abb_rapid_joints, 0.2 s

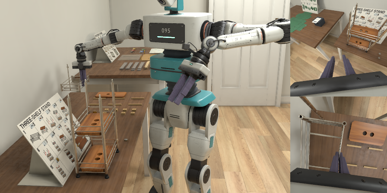R joints 115 121 -120 41 -92 75 -105, -32 -801 122, 0 0 -100, -48 88 0, 4. L joints 114 77 -118 132 68 -48 37, 472 232 322, 57 -29 -77, -46 -89 0, 32. Torso joints 405. Base. Camera 1511 841 729, -77 -56 -31, -57 82 -4
T_ROB_R: MoveAbsJ [114.5,121.3,-120.1,41.1,-91.8,75.0,-105.2], vmax, fine, tool0;
T_ROB_R: g_MoveTo 3.7;
T_ROB_L: MoveAbsJ [113.7,76.8,-118.0,132.4,67.6,-48.4,37.1], vmax, fine, tool0;
T_ROB_L: g_MoveTo 32.4;
Set_torso [405.3];
Set_base [0.0,0.0,0.0];

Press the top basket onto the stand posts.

T_ROB_R: MoveAbsJ [112.1,122.6,-118.1,45.2,-91.9,74.9,-102.8], vmax, fine, tool0;
T_ROB_R: g_MoveTo 0.0;
T_ROB_L: MoveAbsJ [113.7,77.0,-118.0,132.4,67.8,-48.3,36.9], vmax, fine, tool0;
